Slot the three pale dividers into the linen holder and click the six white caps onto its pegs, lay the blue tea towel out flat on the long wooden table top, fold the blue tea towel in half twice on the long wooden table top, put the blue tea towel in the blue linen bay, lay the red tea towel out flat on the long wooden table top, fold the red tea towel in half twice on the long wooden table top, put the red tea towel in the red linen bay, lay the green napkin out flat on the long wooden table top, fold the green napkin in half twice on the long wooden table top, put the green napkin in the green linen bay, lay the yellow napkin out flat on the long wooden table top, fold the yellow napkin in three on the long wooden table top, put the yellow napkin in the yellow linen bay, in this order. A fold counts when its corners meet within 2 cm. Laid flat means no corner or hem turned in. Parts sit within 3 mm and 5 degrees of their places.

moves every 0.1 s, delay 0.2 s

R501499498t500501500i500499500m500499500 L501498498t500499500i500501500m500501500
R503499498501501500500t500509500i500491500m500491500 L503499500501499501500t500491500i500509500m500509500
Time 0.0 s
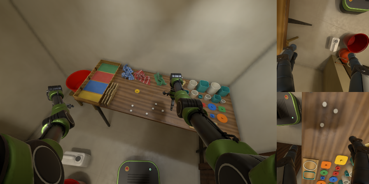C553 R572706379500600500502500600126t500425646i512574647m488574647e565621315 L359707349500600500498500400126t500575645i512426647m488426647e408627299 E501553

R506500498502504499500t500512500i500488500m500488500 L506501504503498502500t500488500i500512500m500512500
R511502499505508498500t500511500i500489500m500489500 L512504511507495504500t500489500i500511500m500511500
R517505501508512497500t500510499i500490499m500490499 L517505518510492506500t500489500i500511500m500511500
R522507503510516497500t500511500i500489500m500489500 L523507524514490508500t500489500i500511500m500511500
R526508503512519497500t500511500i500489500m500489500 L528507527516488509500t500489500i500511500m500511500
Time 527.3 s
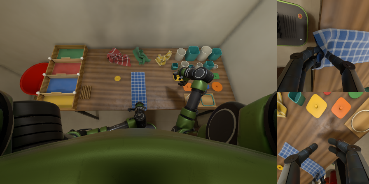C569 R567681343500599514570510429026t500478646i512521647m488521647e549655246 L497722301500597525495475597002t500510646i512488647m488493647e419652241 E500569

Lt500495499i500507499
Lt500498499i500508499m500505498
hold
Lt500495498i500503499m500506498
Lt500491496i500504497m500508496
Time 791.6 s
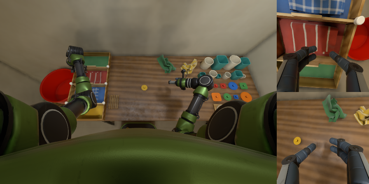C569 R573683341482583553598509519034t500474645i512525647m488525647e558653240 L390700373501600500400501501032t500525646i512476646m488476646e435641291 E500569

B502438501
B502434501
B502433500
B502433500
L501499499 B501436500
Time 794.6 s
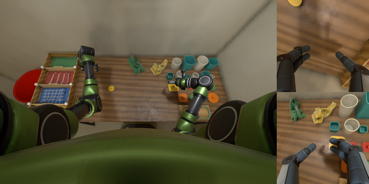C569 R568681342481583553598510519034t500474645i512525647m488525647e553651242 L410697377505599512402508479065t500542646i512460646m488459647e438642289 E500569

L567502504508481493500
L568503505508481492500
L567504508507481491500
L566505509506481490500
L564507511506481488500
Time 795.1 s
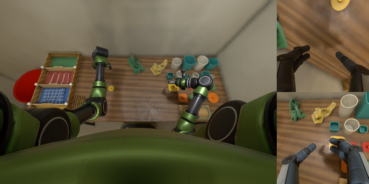C569 R567681342481583553598510519034t500474645i512525647m488525647e553651242 L436698379509596525412520457065t500542646i512460646m488459647e445644286 E500569

L564509512505481487500
L564510513505480487500
L564509513505480487500
L563508513505480487500
L562508513505481486500
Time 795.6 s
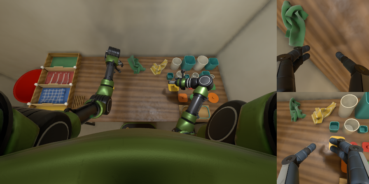C569 R567681342481583553598510519034t500474645i512525647m488525647e553651242 L461701383515592536430536438065t500542646i512460646m488459647e451642288 E500569

L561509513505482487500
L558510513505483488500
L550513512504486490500
L541515511503490493500
L530518509
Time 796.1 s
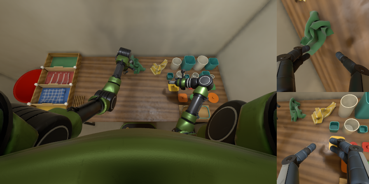C569 R567681342481583553598510519034t500474645i512525647m488525647e553651242 L485705389520587546454550426065t500542646i512460646m488459647e458640293 E500569

L522518508
L514516506
L509512504
hold
hold
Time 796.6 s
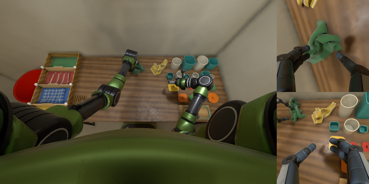C569 R567681342481583553598510519034t500474645i512525647m488525647e553651242 L496712392520585549462553424065t500542646i512460646m488459647e463635298 E500569

hold
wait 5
L498500499
hold
hold
L499499499
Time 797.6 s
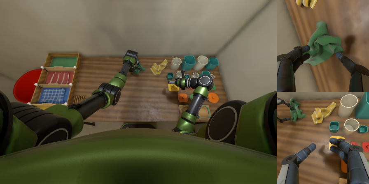C569 R567681342481583553598510519034t500474645i512525647m488525647e553651242 L497713393521585549462553424065t500542646i512460646m488459647e464634300 E500569

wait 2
L500502499
L501505500
L502508500
L502508501
L501508500
L500507500
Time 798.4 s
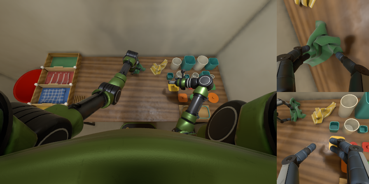C569 R567681342481583553598510519034t500474645i512525647m488525647e553651242 L497715393521585549462553424065t500542646i512460646m488459647e464633301 E500569

L500505499
L499503499
L498502497500499499500
L496501494500498499500
L493501490500497499500
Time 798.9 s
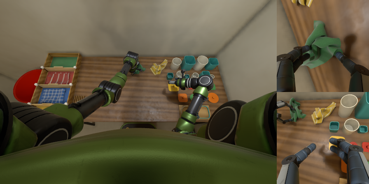C569 R567681342481583553598510519034t500474645i512525647m488525647e553651242 L497718393521585549462553424065t500542646i512460646m488459647e465632302 E500569

L490501487500496500500
L487501485499496500500
L486501484499496500500t500503499
L487501483499496500500
L488501482499495500500t500504500
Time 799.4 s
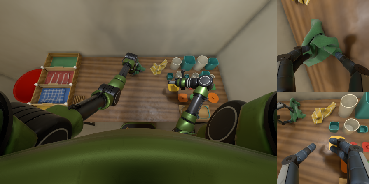C569 R567681342481583553598510519034t500474645i512525647m488525647e553651242 L495718391519585549465553423063t500540646i512460646m488459647e463635298 E500569

L490501480499494500500
L491502478499493499500
L492502476499493499500t500504500
L492502475499493499500
L493502477499494499500t500505500
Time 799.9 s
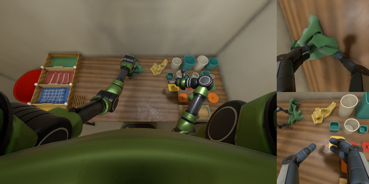C569 R567681342481583553598510519034t500474645i512525647m488525647e553651242 L490718384516586549470552420064t500541645i512460646m488459647e460640291 E500569

L494502480499495500500t500506501
L496502486
L498502491500498500500
hold
Lt500507500
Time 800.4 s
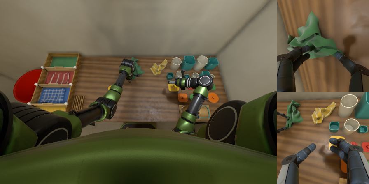C569 R567681342481583553598510519034t500474645i512525647m488525647e553651242 L488718377513586549477551417064t500540645i512460646m488459647e457644284 E500569

hold
Lt500508500
Rt500496500i500505500m500504500 L499502497
R498500500501498499500t500487500i500513500m500513500 L499498497
R496501502501495497500t500485500i500515500m500515500 L498494496
R493502504502491494500 L496486495500500499500t500507500
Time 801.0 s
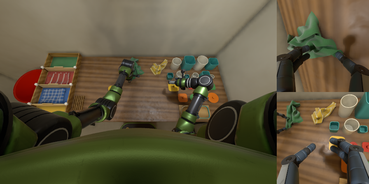C569 R567681342481583553598510519038t500472645i512527647m488527647e553651242 L488718376512586549478551417065t500541645i512460646m488459647e457644283 E500569

R489502506503487492500 L494478494500499499500
R487503507504484490500i500503500 L491473492500496497500t500498500
R484503508505481489500 L487472489500492494500t500495500
R484503509505480488500 L483474485499488491500t500494500
R483503509505480488500 L479476483499484489500
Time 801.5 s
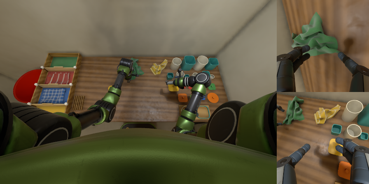C569 R564682344481582553594500533065t500458645i512540647m488540647e554651243 L486711374513586549480551416071t500547645i512460646m488459647e456645280 E500569

R483503509505480488500 L477478483499482487500
R483503510505480488500 L476479483499481486500
R483503510505480488500 L475480483499481486500
R483503510505480488500 L475480483499481486500
R483503510505479488500 L475481482498480486500
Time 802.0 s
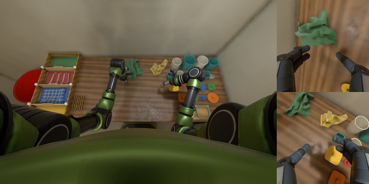C569 R558684349480582553581483556065t500458645i512541647m488541647e556651248 L478703369515585551507551414066t500542645i512460646m488459647e451648271 E500569

R483503510505479488500 L475481482498480486500
R482504511505480488500 L475481482498480486500
R481505512505480488500 L475481483499481486500
R480507515505480489500 L476482484498481486500
R478510518505479489500 L478485485497481487500
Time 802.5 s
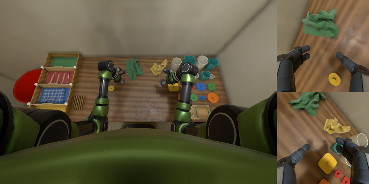C569 R552686353479582553559467574065t500458645i512541647m488541647e557651253 L468695362517583553538544419066t500542645i512460646m488459647e447650262 E500569

R477511522505479489500 L479488485496480487500
R475512524505479489500 L481490487495480487500
R474512526505479490500 L482490488495480487500
R472513526505478490500 L482490489495481487500
R472514527504478490500 L482490488495481487500
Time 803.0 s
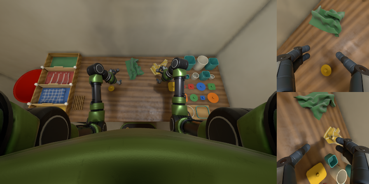C569 R543690361476582552531455584065t500458645i512541647m488541647e557650261 L460690357518583554565531431066t500542645i512460646m488459647e445651254 E500569

R472514527504478490500 L482491488495481487500
R472514527505479490500 L482491488494480487500
R472514527505479490500 L482490489494480487500
R471514527505479490500 L482490488494480487500
R471514527505479490500 L482489488495481487500
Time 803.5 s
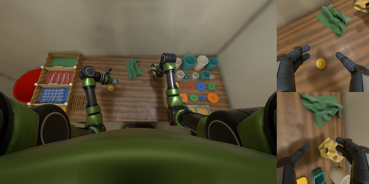C569 R532696372473582549499448586065t500458645i512541647m488541647e555648273 L453686353518583552585514449066t500542645i512460646m488459647e446651250 E500569

R471514527505479490500 L482489488495481487500
R473514525505480491500 L482490488495481487500
R475515523504483492500 L482491488494480487500
R477517519503486493500 L482491489494480487500
R479518516503490494500 L482491489495481488500
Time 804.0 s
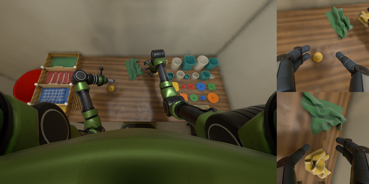C569 R521701383470583546469445578065t500458645i512541647m488541647e550643285 L446683349520584550596494472066t500542645i512460646m488459647e447651246 E500569

R481519514502492496500 L483492490495483488500
R483519513502494497500 L487493491496486490500
R485518511502495498500 L491494494497489493500
R488515508 L495496496
R491511506501498499500
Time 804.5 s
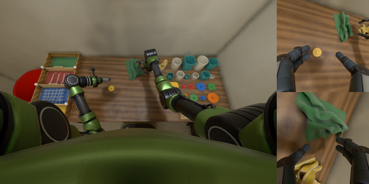C569 R514709390469584545456446571065t500458645i512541647m488541647e544638294 L439680345521585549597478496066t500542645i512460646m488459647e449651243 E500569

R495506502501499499500
hold
hold
hold
hold
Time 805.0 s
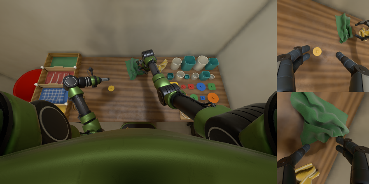C569 R511713392470584545453445570065t500458645i512541647m488541647e542635298 L438679345521585549597476500066t500542645i512460646m488459647e450651242 E500569

hold
R501500499
R502500499
L502499499
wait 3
L500500499
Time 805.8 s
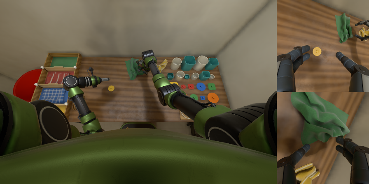C569 R511713392470584546453445569065t500458645i512541647m488541647e542635298 L439679345521585549597476500066t500542645i512460646m488459647e450651242 E500569

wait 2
R499501500
R497503500
R495506500
R494508499
R495508499
R496507500
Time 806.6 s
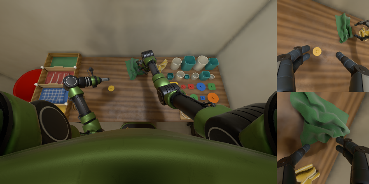C569 R510714392470584546453445569065t500458645i512541647m488541647e542634299 L439679345521585549597476500066t500542645i512460646m488459647e450651242 E500569

R498506499
R499505499
hold
R502502498
R506501496499501500500
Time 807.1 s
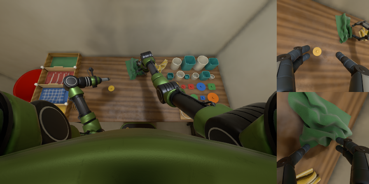C569 R509717392470584546453445569065t500458645i512541647m488541647e541633301 L439679345521585549597476500066t500542645i512460646m488459647e450651242 E500569

R510501494499502500500
R513500493499504500500t500498501 L501499499
R516500491499505501500t500497501
R517500490498506501500
R517501488498506501500t500496500
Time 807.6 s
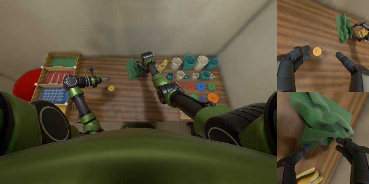C569 R511717391471584545454446571063t500460645i512541647m488541647e542634300 L439679345521585549597476500066t500542645i512460646m488459647e450651242 E500569

R516501484498508501500
R516501480498510500500t500496500
R517501476498511500500t500496500
R516501474498512501500t500495500
R515501473498512501500
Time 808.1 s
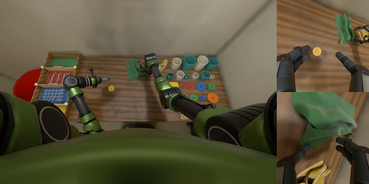C569 R517717387474585546462447576064t500459646i512541647m488541647e545638294 L439679345521585549597476500066t500542645i512460646m488459647e450651242 E500569

R513502471498512501500t500495500
R511501467498512500500
R508501463499511500500
R505501458499510500500
R504501456499509500500
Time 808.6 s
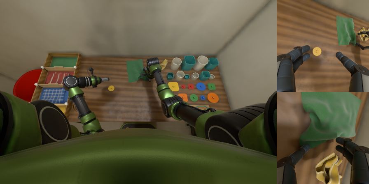C569 R522717377481586547475449582065t500458645i512541647m488541647e548644283 L439679345521585549597476500066t500542645i512460646m488459647e450651242 E500569

R504501455499509500500
R503500456499509500500
R503501456499509500500
R502501457499509500500
R502502457499508500500
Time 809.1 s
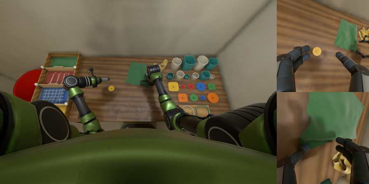C569 R524717361487587548485451586066t500458645i512541647m488541647e551649267 L439679345521585549597476500066t500542645i512460646m488459647e450651242 E500569

R502502457498508500500
R502503457498507500500
R501503457499506500500
R501503457499505500500
R502502457499504500500
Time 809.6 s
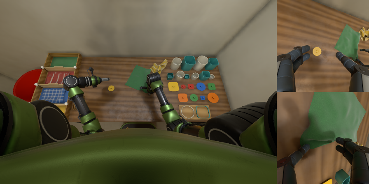C569 R524718345493588547495453588066t500458645i512541647m488541647e554651253 L439679345521585549597476500066t500542645i512460646m488459647e450651242 E500569

R502502457499504501500
R502503457499504501500
R502503463t500495501
R501503469499503500500
R501502480t500494501
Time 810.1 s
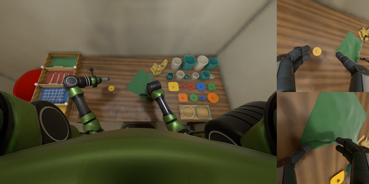C569 R524718330495589546500454589064t500459645i512541647m488541647e559651240 L439679345521585549597476500066t500542645i512460646m488459647e450651242 E500569

R501502488500501500500t500493501
Rt500492500
Rt500492500
Rt500492500
Rt500492500
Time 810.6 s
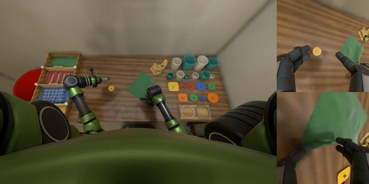C569 R516722321495589545501455589064t500460646i512541647m488541647e556655234 L430684343520585549597476502066t500542645i512460646m488459647e443655240 E500569

Rt500492500
L502500499501502501500
Rt500492500 L505502499501505503500
Rt500492500 L509505500502509506500
L514507501503513508500
Rt500492500 L517509501505516510500
L519510501505518512500
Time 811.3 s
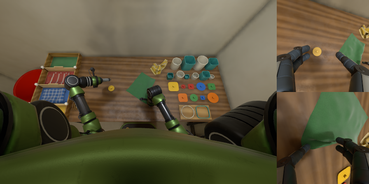C569 R516722321495589545501455589065t500458646i512541647m488541647e556655234 L432685343520585549598479496066t500542645i512460646m488459647e443655240 E500569

Rt500491500 L520510501505520513500
L520510501505520513500
L520511501505520513500
L521512501505520512500
L521512501505520512500
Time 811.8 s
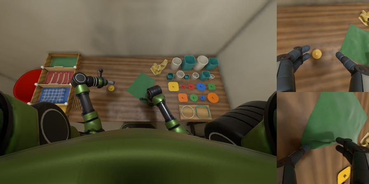C569 R516722321495589545501455589066t500458646i512541647m488541647e556655234 L439689343518585550596496471066t500542645i512460646m488459647e442655241 E500569

Rt500492500 L521511501505520513500
L521511501505520513500
L520511501506521513500
L520511501506521513500
L520511500505520513500
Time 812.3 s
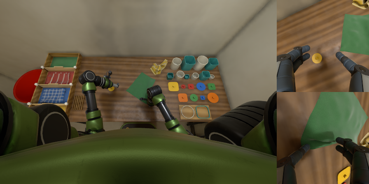C569 R516722321495589545501455589066t500458645i512541647m488541647e556655234 L447693344517584551584515447066t500542645i512460646m488459647e440655241 E500569

L520512500505520513500
L520512501504520513500
L520514502504520513500
L520515502503521512500
L520516502502521512500
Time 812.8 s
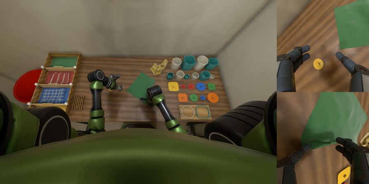C569 R516722321495589545501455589066t500458645i512541647m488541647e556655234 L454698345517584552563532429066t500542645i512460646m488459647e440656242 E500569

Rt500493500 L520515502502521513500
L519516502502520513500
L519517503502520513500
L519517504502520513500
L520518504502521513500
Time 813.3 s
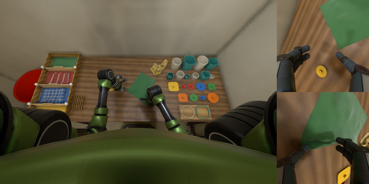C569 R524718322496589545503455589066t500458645i512541647m488541647e562650235 L470700348517585550533543416066t500542645i512460646m488459647e446651249 E500569

L520517504502521513500
L520516503502521513500
L519516502501520512500
L518517502501518511500
L515518501501514509500
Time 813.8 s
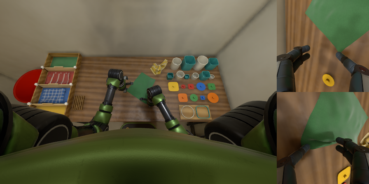C569 R524718322496589545503455589066t500458645i512541647m488541647e562650235 L478707350516586548501548412066t500542645i512460646m488459647e447651254 E500569

L512519500501510507500
L508518500501506504500
L505517499
L503514499
L501511499
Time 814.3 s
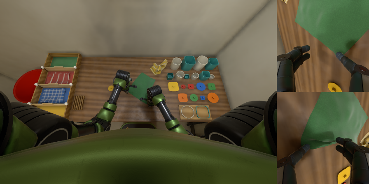C569 R524718322496589545503455589066t500458645i512541647m488541647e562650235 L483715350514587546482548414066t500542645i512460646m488459647e449651258 E500569

L501507499
L500505500
hold
hold
hold
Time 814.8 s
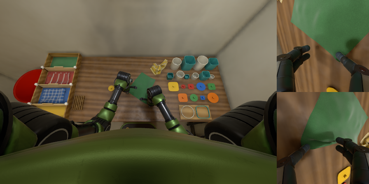C569 R524718322496589545503455589066t500458645i512541647m488541647e562650235 L483718350514587546481548415065t500542645i512460646m488459647e449651259 E500569

R501503496 L499501496
R501503494 L499501492t500502500
R503502489 L497501484500499499500
R504502486t500493500 L496501477500498499500
R506502483501500501500 L495501471t500504501
R506502482 L495501467500497499500
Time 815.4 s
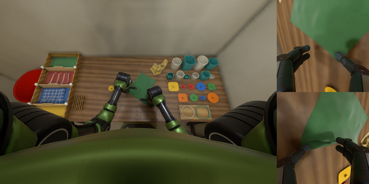C569 R524718321496589545503455589065t500458645i512541647m488541647e562650234 L483718348514588546482548414063t500540645i512460646m488459647e449651257 E500569

R507502481501499501500 L495501465t500505501
R506502481501499501500 L495501464499497498500
R506502481 L495501464t500505500
R505502481501500501500t500494501 L496501464499497498500t500506500
R505502481 L496501465
